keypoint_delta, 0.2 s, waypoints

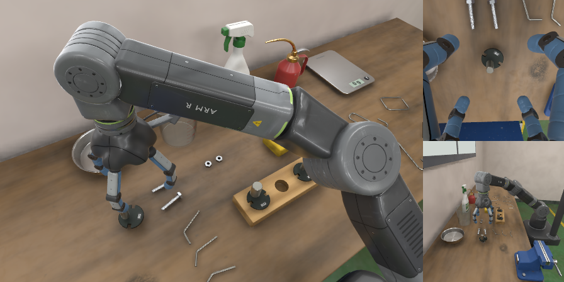R -118 455 274, 4 100 -1, -23 0 -97, 108, tips 0 -62 147, 62 0 147, 0 62 147, -62 0 147. Camera 620, 4 78 63, 100 -5 0

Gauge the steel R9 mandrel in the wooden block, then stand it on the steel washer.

R523494512502500508498500490t500493500i507500500m500507500r493500500
